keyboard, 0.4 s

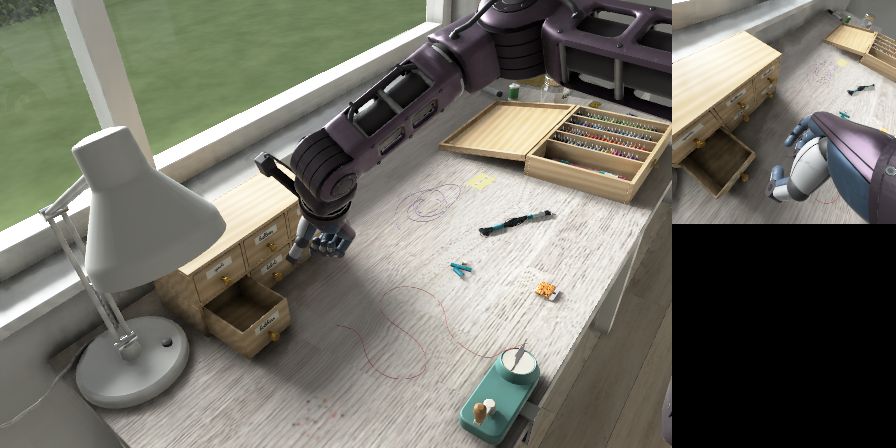R -82 478 574, -48 87 -13, 46 37 80, 18, tips 14 18 91, 14 61 92, 5 36 62, -8 33 56, -18 33 50. Camera 641, -4 59 81, 100 8 0

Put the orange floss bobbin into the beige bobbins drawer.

> d78 f23 w14 i1 q3 l4 z5 thumb 0 -3 0 index 0 3 0
